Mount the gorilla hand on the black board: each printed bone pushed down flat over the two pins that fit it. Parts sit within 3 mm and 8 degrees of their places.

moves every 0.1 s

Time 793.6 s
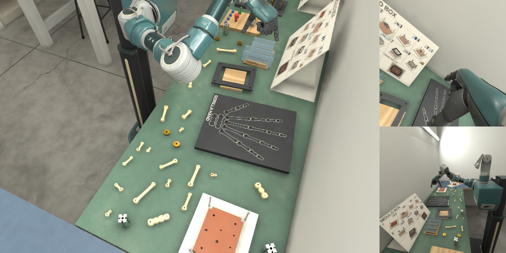C553 R564641453500600500591500460072t515488623i515606624m506544575r490540567l479539560e495633406

R501503505504501501500e498502498
R502506508507501501500e497500498
R504509511511502502500e495499497
R504511513515503503500e495501497
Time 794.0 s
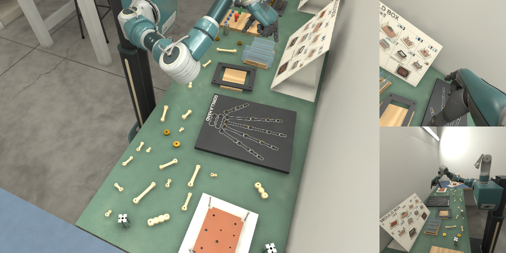C553 R565644456498599512591507458072t515488623i515606624m506544575r490540566l478539560e494633406

R505511515519505504500e494502496
R505512518523507505500e494502496
R506511520526509506500e492500495
R507510521530512507500e492502495
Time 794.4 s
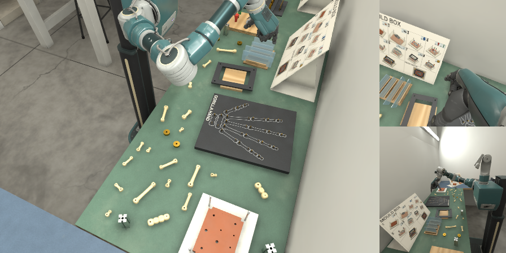C553 R567648464494589544585528455072t515488623i515606624m506544575r490540566l478539560e492633405

R509506520534515509500e490501494
R511503518538519511500e488502493
R515497515540523512500e489501494
R519493509543527514500e487502493
